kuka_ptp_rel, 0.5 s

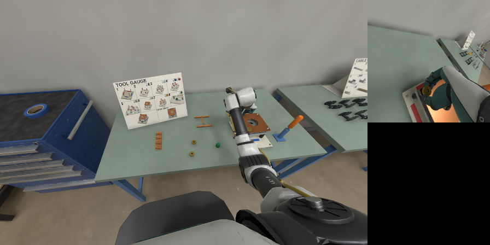R joints 30 23 82 -8 -90 52, 529 -480 963, 1 1 -100, 48 -88 0, 19, tips 14 29 124, 25 62 126, 6 63 125, -10 41 56, -21 40 52. Torso joints 402. Base. Head -12 48. Camera 74 -21 1502, 65 -14 -75, -21 -98 0

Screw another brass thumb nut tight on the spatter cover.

PTP_REL {A1 18.08, A2 -6.28, A3 -31.19, A4 -14.42, A5 -13.68, A6 41.09}
GRIP(4.4)
SET_thumb({thumb_x 1.0, thumb_y 0.9, thumb_z -0.9})
SET_ring({ring_x -0.9, ring_y 1.7, ring_z -0.4})
SET_little({little_x -0.4, little_y 0.9, little_z -0.8})
